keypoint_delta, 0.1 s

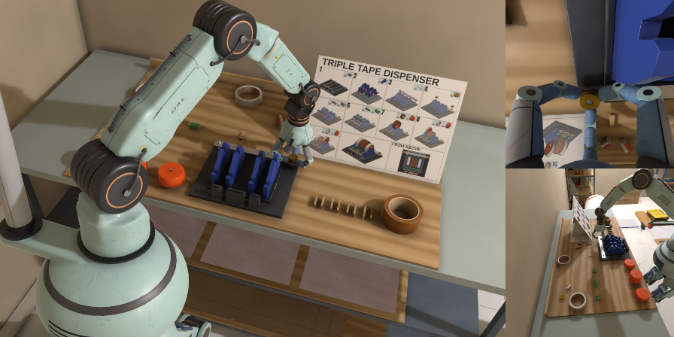R 153 996 1080, 0 100 0, -64 0 77, 30, tips 0 -24 132, 19 11 132, -18 13 132. Base. Camera 1035, 2 69 72, 100 -3 0

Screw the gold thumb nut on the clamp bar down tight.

R500500500503500497496500503t500500500i501500500m498500500 B500500500
